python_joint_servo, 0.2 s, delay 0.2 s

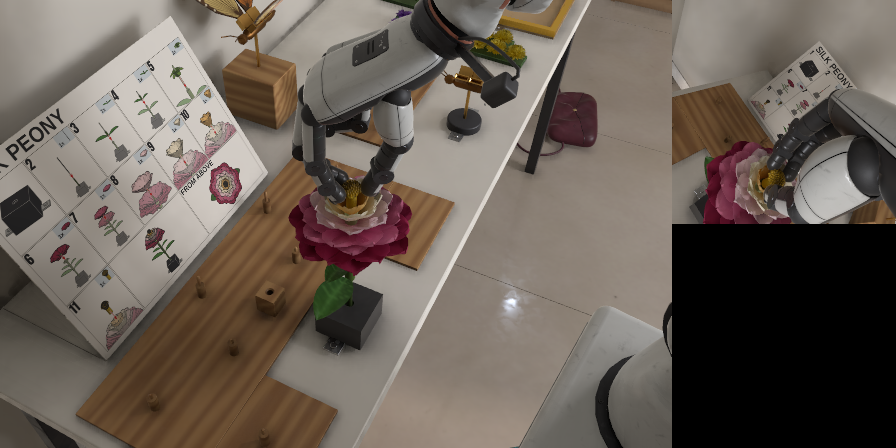R joints 16 -18 135 27 49 -87, 468 -2 1015, 2 -3 -100, 84 54 0, 14, tips 22 48 177, 34 84 178, 9 82 178, -14 59 87, -31 57 78. Torso joints 491. Camera 161 460 1540, 40 -55 -73, -82 -58 0
arm.servo_j([0.272, -0.307, 2.355, 0.473, 0.855, -1.523])
arm.gripper.move(0.014)
arm.move_thumb(0.022, 0.048, 0.177)
arm.move_index(0.034, 0.084, 0.178)
arm.move_middle(0.009, 0.082, 0.178)
arm.move_ring(-0.014, 0.059, 0.087)
arm.move_little(-0.031, 0.057, 0.078)
torso.move(0.491)

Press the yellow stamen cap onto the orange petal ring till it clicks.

arm.servo_j([0.268, -0.310, 2.353, 0.467, 0.855, -1.515])
arm.gripper.move(0.000)
arm.move_thumb(0.022, 0.051, 0.176)
arm.move_index(0.034, 0.081, 0.177)
arm.move_middle(0.009, 0.081, 0.177)
arm.move_ring(-0.014, 0.058, 0.087)
arm.move_little(-0.030, 0.057, 0.078)
